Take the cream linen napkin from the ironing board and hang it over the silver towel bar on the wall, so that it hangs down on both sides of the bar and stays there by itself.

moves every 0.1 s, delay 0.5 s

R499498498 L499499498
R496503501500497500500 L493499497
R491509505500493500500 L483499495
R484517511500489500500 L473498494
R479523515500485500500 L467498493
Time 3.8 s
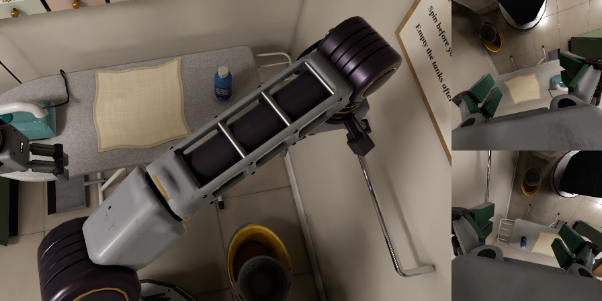C568 R535649319500600499402500481112e458614259 L410663306499600500402499482112e328625251

R476527518500482500500e489504502 L466498493e475503490
R476529519501481500500e490503501 L467499493e476502488
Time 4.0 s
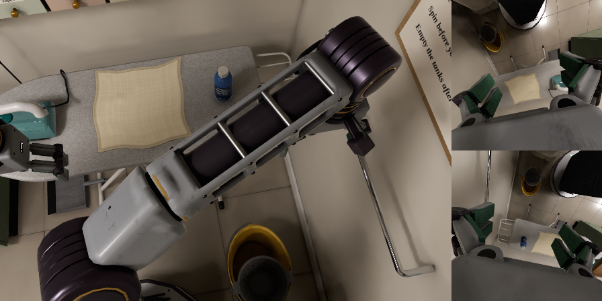C568 R535649319500600499402500481112e458614259 L410663306499600500402499482112e328625251

R476530518501481500500e490504503 L469498492
R476531518500481500500e491505505 L468498492
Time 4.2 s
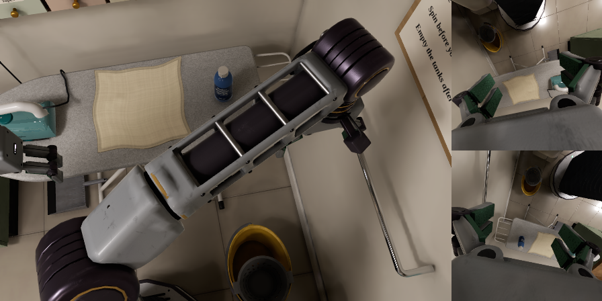C568 R534652321500600499403499475112e457614259 L406663305499600500402499482112e325625250

R476530519500481500500e493506505 L468498492
R475529520501481500500e494506506 L470499493
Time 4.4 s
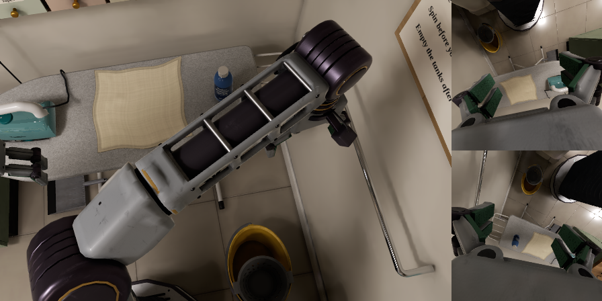C568 R529658325500600499407499464112e454615260 L399663304500600500402500482112e319626248

R475530519501481500500e494506507 L475499494
R476530519501480500500e495505508 L481498495
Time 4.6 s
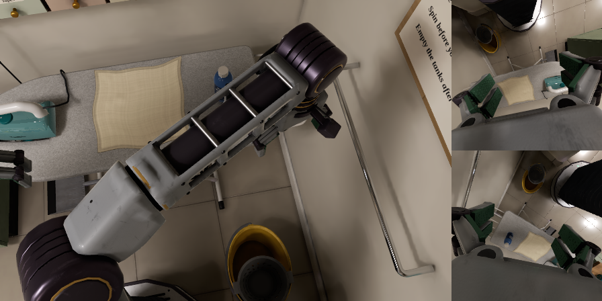C568 R524665329500600499413500451112e452616260 L392663303500600500402500482112e314626245

R477531519500480500500e497506509 L488499496
R477530519500481500500
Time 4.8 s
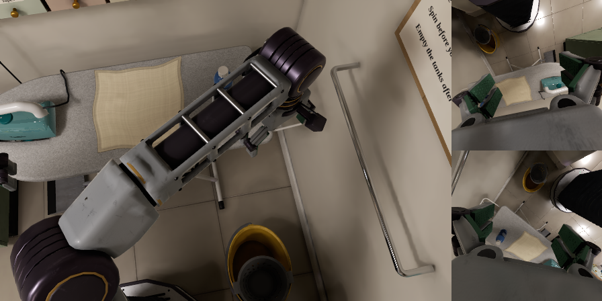C568 R520670332500600499418499442112e450616260 L387663302500600500402500482112e308627243

R477530519501481500500
R476530520501481500500
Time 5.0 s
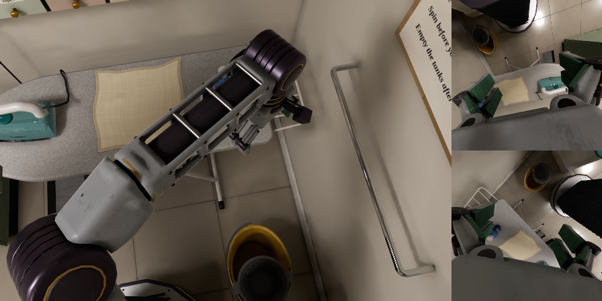C568 R514678338500600499430499429112e449618261 L380663300500600500402500482112e303629240

R476531519501481500500
R476530520501481500500e503508514
